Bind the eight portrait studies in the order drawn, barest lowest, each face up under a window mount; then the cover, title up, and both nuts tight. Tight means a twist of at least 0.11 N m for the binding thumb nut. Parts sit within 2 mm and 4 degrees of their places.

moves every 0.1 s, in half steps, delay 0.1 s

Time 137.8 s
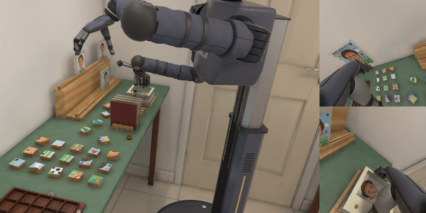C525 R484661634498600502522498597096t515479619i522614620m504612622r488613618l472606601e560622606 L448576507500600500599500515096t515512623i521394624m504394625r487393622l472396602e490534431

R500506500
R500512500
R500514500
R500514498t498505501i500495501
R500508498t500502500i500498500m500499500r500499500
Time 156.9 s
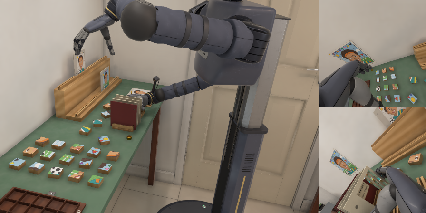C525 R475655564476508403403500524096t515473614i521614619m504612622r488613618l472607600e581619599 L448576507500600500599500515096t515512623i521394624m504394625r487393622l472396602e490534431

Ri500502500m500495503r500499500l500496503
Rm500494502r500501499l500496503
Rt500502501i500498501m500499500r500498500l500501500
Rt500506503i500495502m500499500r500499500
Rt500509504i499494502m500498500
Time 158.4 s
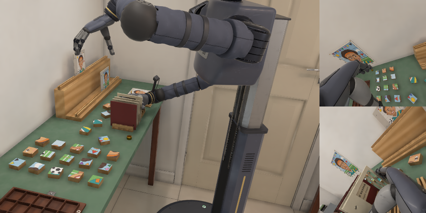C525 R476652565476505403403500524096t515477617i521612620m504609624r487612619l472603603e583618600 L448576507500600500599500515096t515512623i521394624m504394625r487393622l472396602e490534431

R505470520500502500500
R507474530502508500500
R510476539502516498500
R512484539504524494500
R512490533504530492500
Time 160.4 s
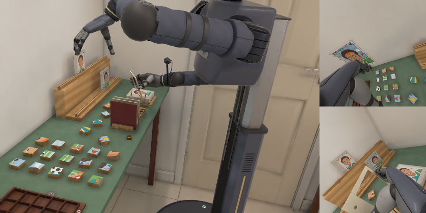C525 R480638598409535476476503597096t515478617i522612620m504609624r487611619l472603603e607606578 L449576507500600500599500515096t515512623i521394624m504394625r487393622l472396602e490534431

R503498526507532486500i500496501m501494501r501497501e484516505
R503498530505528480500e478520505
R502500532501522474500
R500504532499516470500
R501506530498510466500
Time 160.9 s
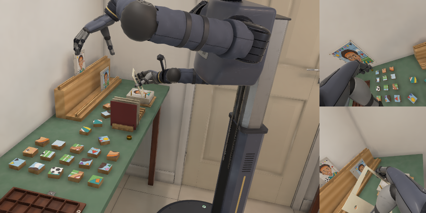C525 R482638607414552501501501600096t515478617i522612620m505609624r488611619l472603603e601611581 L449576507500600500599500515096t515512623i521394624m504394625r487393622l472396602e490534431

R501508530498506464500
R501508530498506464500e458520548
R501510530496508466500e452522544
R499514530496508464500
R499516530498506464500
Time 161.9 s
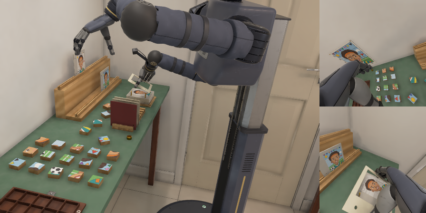C525 R483647624466594505516501599096t515478617i522612620m505609624r488611619l472603603e573621600 L448575507500600500599500515096t515512623i521394624m504394625r487393622l472396602e490534431

R499520530496506464500
R497520530498506466500
R497522528498506468500
R499524524497506472500t499502501i500495502r500497501
R499524516499504480500
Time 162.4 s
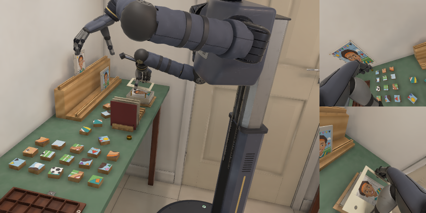C525 R484653632497600503522498598096t515478617i522612620m505609624r488611619l472603603e558622606 L448576507500600500599500515096t515512623i521394624m504394625r487393622l472396602e490534431

R500522508498502490500
R500512504
hold
hold
hold
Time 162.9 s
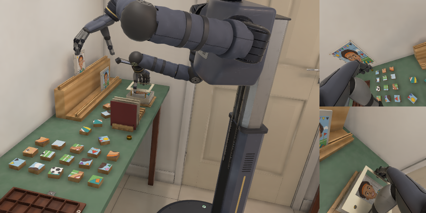C525 R484657634504600502523498597096t516478617i522612620m505608624r488611619l472603603e556623606 L449576507500600500599500515096t515512623i521394624m504394625r487393622l472396602e490534431

R502504500498500502500
R504510500496500506500
R504512500
R502514500
R500516500e504498502
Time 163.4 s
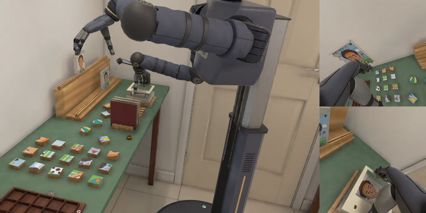C525 R485659634501600500523500597096t516478617i522612620m505608624r488611619l472603603e558623605 L449576507500600500599500515096t515512623i521394624m504394625r487393622l472396602e490534431

R500514500
R500508500
hold
hold
hold
R500502500
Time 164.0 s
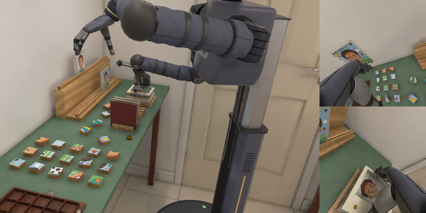C525 R485661634502600500523500597096t516478617i522612620m505608624r488611619l472603603e558623605 L449576507500600500599500515096t515512623i521394624m504394625r487393622l472396602e490534431

R500506500t497502501i500496502m500496501r500498501l500501500
Rt498501500i500499500m500499500r500499500
Rt499499500i500501500m500501500r500501499
Rt501498499i500502499m500502499r500502498l500501499
Rt501497498i500503498m500503498r500503498l500503498
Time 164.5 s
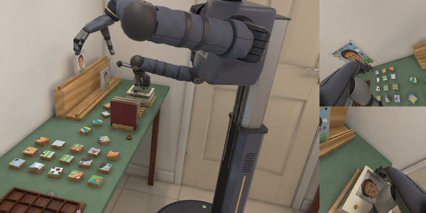C525 R485662634502600500523500597096t516476617i522614620m504610624r488613618l472604602e559623605 L448576507500600500599500515096t515512623i521394624m504394625r487393622l472396602e490534431

Rt504496497i500504496m500504497r500505497l500504497
Rt497496497i500505496m500510493r500507496l500510492
Rt498499499l500510492
Ri499503499r500504498l500508494
hold
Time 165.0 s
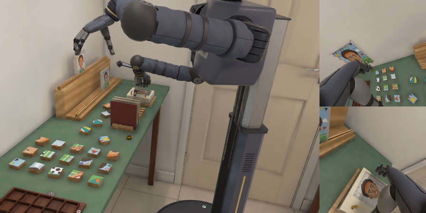C525 R485662634501600500523500597096t515472614i522619615m504620617r488620613l472616593e559623605 L448576507500600500599500515096t515512623i521394624m504394625r487393622l472396602e490534431

Rl500502498
Rl500501499
hold
hold
R500480500
R496460498500500502500t500499499i500501499m500501499r500501499l499502498
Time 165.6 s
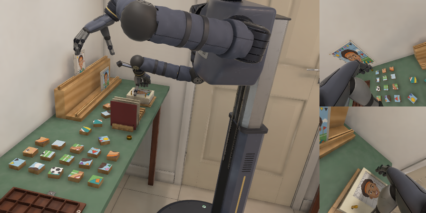C525 R485661634501600500523500597096t515473614i521620615m504621616r488621613l472617593e558623605 L448576507500600500599500515096t515512623i521394624m504394625r487393622l472396602e490534431

R486450495502500510500
R476452493505500516500t500499499i500502499m500502499r500501499
R463460488507500522500r500501499
R453468484507500528500l500502498e488504491
R449472484506500532500e490506490
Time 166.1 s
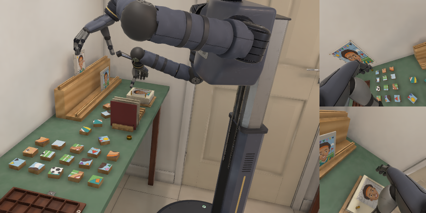C525 R476649632484599504523500597096t515472614i521622614m504623615r488623611l471618592e556623604 L448576507500600500599500515096t515512623i521394624m504394625r487393622l472396602e490534431

R449474484508500532500e491508486
R449474484508500532500e489508483
R449474484508502532500e489506485
R449474484508502532500
R447474483508500532500
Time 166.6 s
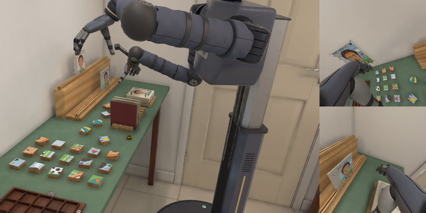C525 R460641628456589512524499597096t515472613i521622614m504623615r488623611l471619590e552625600 L448576507500600500599500515096t515512623i521394624m504394625r487393622l472396602e490534431

R449476484508500532500
R449476484508500532500
R449476484508500532500
R447476483508500532500e484502489
R447476485506500532500e482502491
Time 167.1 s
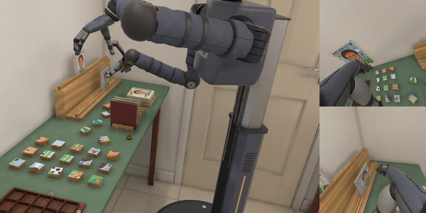C525 R445634623431570518524499597096t515472613i521622614m504623615r488623611l471619590e548627595 L449576507500600500599500515096t515512623i521394624m504394625r487393622l472396602e490534431

R447476485506500532500e481504487
R447476483508500534500e479504485
R447476483508500534500
R447476483508500532500
R447478483508500532500
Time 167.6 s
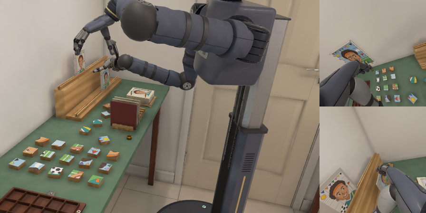C525 R429626619413545522525499597096t515472613i521622614m504623615r488623611l471619590e542627591 L449576507500600500599500515096t515512623i521394624m504394625r487393622l472396602e490534431

R447478483508500532500
R449478486507500530500e464496492
R455480488507500526500
R464484490505500520500
R482492495503500512500
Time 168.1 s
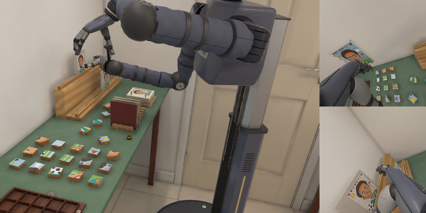C525 R416620616405519525525500597096t515472613i521622614m504623615r488623611l471619590e533627588 L448576507500600500599500515096t515512623i521394624m504394625r487393622l472396602e490534431

hold
hold
hold
R484504505498500500500
R468508508
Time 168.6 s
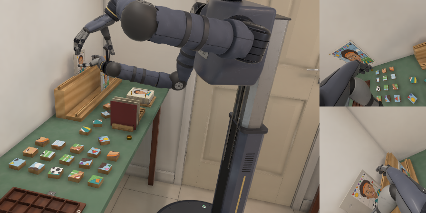C525 R414620616405517525525500597096t515472613i521622614m504623615r488623611l471619590e531626588 L449576507500600500599500515096t515512623i521394624m504394625r487393622l472396602e490534431

R463510510
R468508508
R474504507
R482502505
R490500502
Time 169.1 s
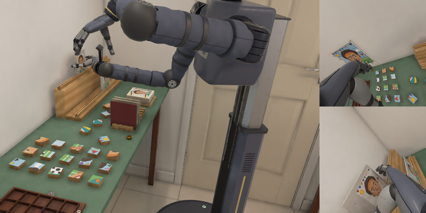C525 R406622618405517525525500597096t515472613i521622614m504623615r488623611l471619590e524624587 L448576507500600500599500515096t515512623i521394624m504394625r487393622l472396602e490534431

hold
hold
Rt500504502i500494504m500495503r500496503l501496504
Rt500505504i500493505m500494504r500495504l501495505
Ri500493504m500494504r500495504l500495505
Ri500493504m500495503r500495504l500495504
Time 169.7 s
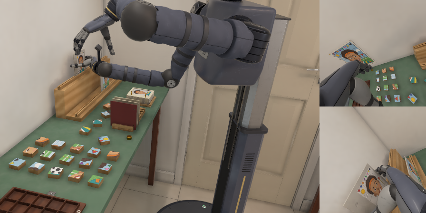C525 R406622618405517525525500597096t515475616i521617618m504618618r488619614l472615594e523624587 L448576507500600500599500515096t515512623i521394624m504394625r487393622l472396602e490534431

Rt501497497i500498501m500495503r500494504l500495504
Rm500495503r500494504l500495503
Rm500495503r500493503l500496503
Rm500495503r500498500l500495503
Rt499500501i500499501m499500500r500498501l500497502
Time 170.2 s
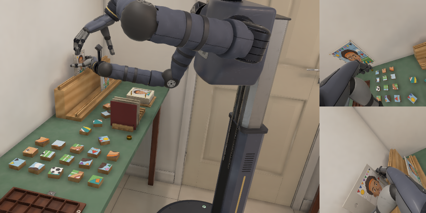C525 R406622618405517525525500597096t516474615i521615619m504611623r488612619l472608600e523624587 L449576507500600500599500515096t515512623i521394624m504394625r487393622l472396602e490534431

R500500498t500504502i500497501m500500499r500499500
R504496498500500502500t500508504i500495502m500499499
R506492498500500504500t500509504i500494502m500497500r500496501
R506480498i500494502m500496501r500497501
R506470498i500493503m500494502l500499501
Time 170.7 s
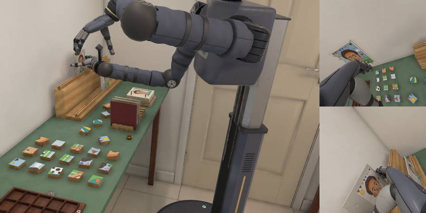C525 R406621618404516524525500597096t516479618i521614619m504611622r488612619l472605601e524625587 L448576507500600500599500515096t515512623i521394624m504394625r487393622l472396602e490534431

R512468499r500496501
R520472499t498505501i500492503e512502507
R536480498498502494500e526506509
R550488500497500486500
R558506505495500476500
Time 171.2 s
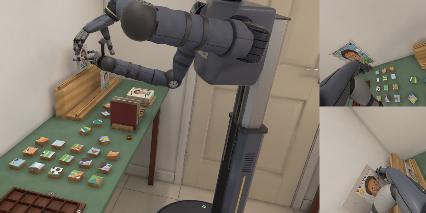C525 R413614617405519525525501597096t516479618i521613620m504610623r488612619l472604602e529626589 L448576507500600500599500515096t515512623i521394624m504394625r487393622l472396602e490534431

R558520511493500470500
R557528513494500468500t497504501m500496501
R555528513492500466500e531502518
R555528513492500464500
R555528515492500464500
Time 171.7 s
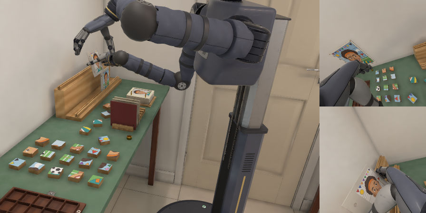C525 R429621620415548522525500597096t515479618i521613620m504610623r487612618l472604602e539627592 L448576507500600500599500515096t515512623i521394624m504394625r487393622l472396602e490534431

R555530515492500466500
R553528515494500466500
R553530515494500464500e517496519
R553530515492500464500e515494521
R553530515492500466500e513496517
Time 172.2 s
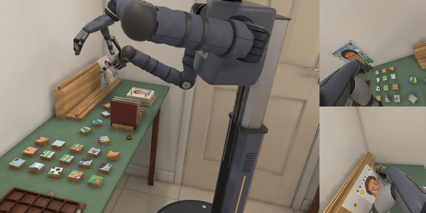C525 R445630624436574518524498597096t515479618i521613620m504610623r487612618l472604602e544626595 L448576507500600500599500515096t515512623i521394624m504394625r487393622l472396602e490534431

R553530515492500466500e513498513
R555530515492500464500e511496515
R553530515492500464500e509494514
R553532513492500466500t498503501m501495501r501495502e509496514
R553532515492500466500e509496514
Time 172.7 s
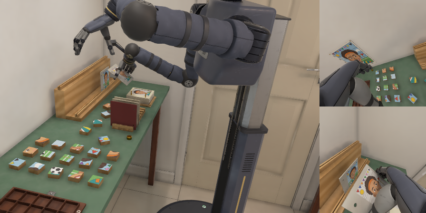C525 R461639628464592511523498597096t515479618i521613620m504610623r487612618l472604602e548625599 L448576507500600500599500515096t515512623i521394624m504394625r487393622l472396602e490534431

R553532515492500464500e507494516
R551532514492500464500e507492516
R553534515492500464500e509494516
R551532514494500466500e509494514
R547534512494500468500e508498506
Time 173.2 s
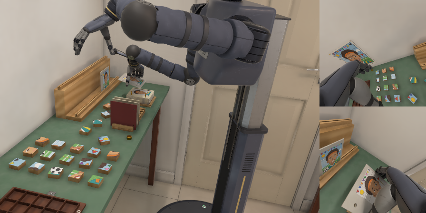C525 R477649631496600503523498597096t515478618i521613620m505610624r488611619l472604602e551624603 L448576507500600500599500515096t515512623i521394624m504394625r487393622l472396602e490534431

R542534510493500472500e505504488
R530532507495500482500e505508482
R514524503498500490500
R506514500
Rt499504501m500496501r499495502
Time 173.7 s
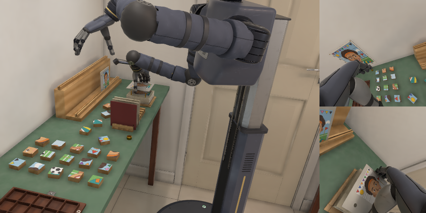C525 R485657633515599499522497598096t515478618i521613620m505610624r488611619l472604602e552625601 L448576507500600500599500515096t515512623i521394624m504394625r487393622l472396602e490534431

hold
hold
R500504502500500504500
R500510502500498506500m500495501r501494502
R502514502
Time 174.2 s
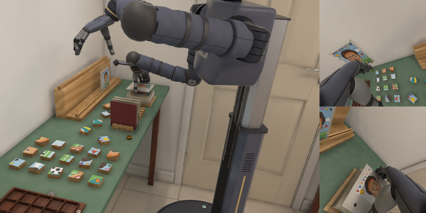C525 R485658634513599499522498598096t516479618i521613620m505610624r487611619l472604602e553625601 L448576507500600500599500515096t515512623i521394624m504394625r487393622l472396602e490534431

R502514500500500502500
R500514500
R500514500
hold
hold
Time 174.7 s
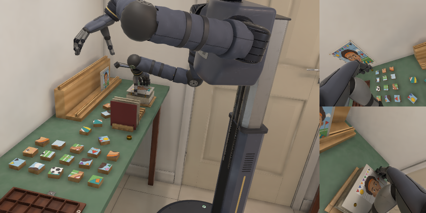C525 R485662634512599499521498598096t516479618i521613620m504610624r488611619l472604602e554625600 L448576507500600500599500515096t515512623i521394624m504394625r487393622l472396602e490534431

hold
R500502500
R498506500t499503501i500495502m500497500r500496501
Rt499501501i500498501m500499500r500499501
Rt499499500i500501500m500501500r500501500l500501500
Rt501498499i500502498m500502499r500502499l500502499
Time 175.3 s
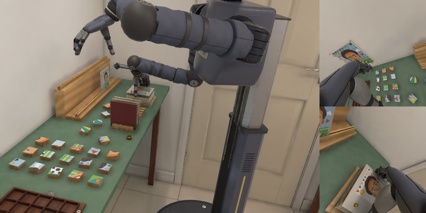C525 R485662634512599499521498598096t516478617i521613620m504610623r488612619l472604602e554625600 L449576507500600500599500515096t515512623i521394624m504394625r487393622l472396602e490534431

Rt501497498i500503498m500503498r500503498l500504497
Rt500496497i500504497m500504497r500503497l500506496
Rt499496497i500505497m500509494r500507494l500510492
Rt499499499i500503498r500507495l500509493
hold
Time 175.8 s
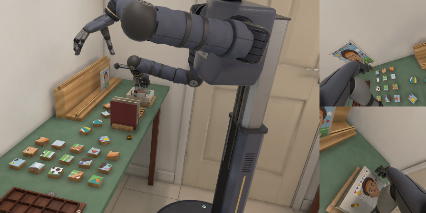C525 R485662634512599499521498598096t516472614i521619616m504618619r487618614l472611598e554625600 L448576507500600500599500515096t515512623i521394624m504394625r487393622l472396602e490534431

Rr500502499l499504497
Rl499504496
hold
hold
R502478498
R502456496500500504500t500499499i500501499m500501499r500501499l499504497
